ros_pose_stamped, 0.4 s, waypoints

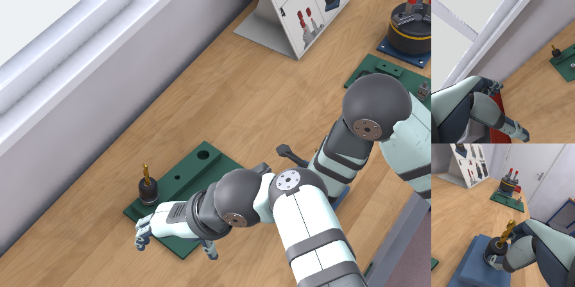R 391 -406 89, 40 -21 -89, -47 -88 0, 19, tips 13 17 104, 12 60 105, 5 37 53, -9 36 47. L 509 -18 347, 0 0 -100, -100 0 0, 81, tips 13 10 103, 18 -89 104, 3 -89 105, -11 -90 102. Base. Camera 258 470 1229, 23 -59 -77, -94 -35 -1
right_pose: {position: {x: 0.3911, y: -0.4061, z: 0.0891}, orientation: {x: 0.944, y: -0.234, z: 0.225, w: 0.057}}
right_gripper: {position: 0.0190}
right_thumb: {thumb_x: 0.0129, thumb_y: 0.0171, thumb_z: 0.1045}
right_index: {index_x: 0.0118, index_y: 0.0604, index_z: 0.1052}
right_middle: {middle_x: 0.0052, middle_y: 0.0370, middle_z: 0.0532}
right_ring: {ring_x: -0.0089, ring_y: 0.0358, ring_z: 0.0472}
left_pose: {position: {x: 0.5088, y: -0.0178, z: 0.3469}, orientation: {x: -0.707, y: 0.707, z: 0.001, w: 0.000}}
left_gripper: {position: 0.0806}
left_thumb: {thumb_x: 0.0126, thumb_y: 0.0103, thumb_z: 0.1033}
left_index: {index_x: 0.0178, index_y: -0.0890, index_z: 0.1043}
left_middle: {middle_x: 0.0033, middle_y: -0.0895, middle_z: 0.1053}
left_ring: {ring_x: -0.0106, ring_y: -0.0901, ring_z: 0.1021}
base: {forward: 0.0000, left: 0.0000, turn_left: 0.000}

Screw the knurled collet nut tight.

right_pose: {position: {x: 0.3913, y: -0.4059, z: 0.0892}, orientation: {x: 0.932, y: -0.279, z: 0.221, w: 0.067}}
right_gripper: {position: 0.0039}
right_thumb: {thumb_x: 0.0148, thumb_y: 0.0416, thumb_z: 0.0971}
right_index: {index_x: 0.0159, index_y: 0.0357, index_z: 0.0972}
right_middle: {middle_x: 0.0052, middle_y: 0.0370, middle_z: 0.0531}
right_ring: {ring_x: -0.0089, ring_y: 0.0358, ring_z: 0.0471}
left_pose: {position: {x: 0.5088, y: -0.0181, z: 0.3468}, orientation: {x: -0.707, y: 0.707, z: 0.001, w: 0.000}}
base: {forward: 0.0001, left: 0.0000, turn_left: 0.000}
